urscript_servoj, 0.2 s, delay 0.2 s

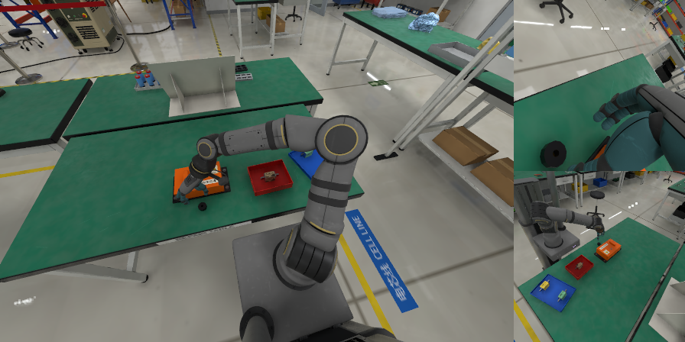R joints 39 41 86 117 -13 42 -58, 323 278 92, 3 -1 -100, -26 97 -2, 53, tips 13 6 105, 18 71 105, 3 72 105. Torso joints 460. Base. Head -14 54. Camera 10 141 622, 57 -14 -81, -24 -97 0
servoj([0.6839, 0.7131, 1.5018, 2.0368, -0.2321, 0.7265, -1.0166])
rq_move(86)
set_thumb([0.013, 0.006, 0.105])
set_index([0.018, 0.071, 0.105])
set_middle([0.003, 0.072, 0.105])
set_torso([0.460])
set_base([0.000, 0.000, 0.0000])
set_head([-0.2453, 0.9487])

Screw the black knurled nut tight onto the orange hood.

servoj([0.6261, 0.7796, 1.3904, 2.0803, -0.2675, 0.6443, -1.0445])
rq_move(114)
set_thumb([0.013, 0.010, 0.105])
set_index([0.018, 0.069, 0.105])
set_middle([0.004, 0.070, 0.105])
set_base([0.000, 0.000, 0.0002])
set_head([-0.2438, 0.9483])
